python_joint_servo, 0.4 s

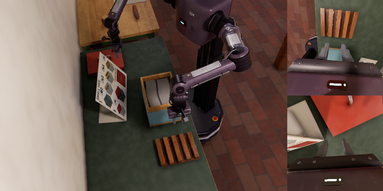R joints 92 69 -123 93 -59 -1 -20, 425 -418 151, -1 0 -100, -73 -69 1, 42. L joints 116 54 -129 89 -72 15 7, 513 367 300, 0 0 -100, 91 -42 0, 35. Torso joints 868. Base. Camera 1004 915 1519, -29 -53 -80, -81 58 -9
right.servo_j([1.607, 1.211, -2.144, 1.631, -1.037, -0.019, -0.346])
right.gripper.move(0.042)
left.servo_j([2.025, 0.941, -2.260, 1.549, -1.262, 0.265, 0.128])
left.gripper.move(0.035)
torso.move(0.868)
base.move(0.000, 0.000, 0.000)

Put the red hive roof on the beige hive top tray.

right.servo_j([1.520, 1.082, -2.185, 1.206, -0.938, 0.195, -0.789])
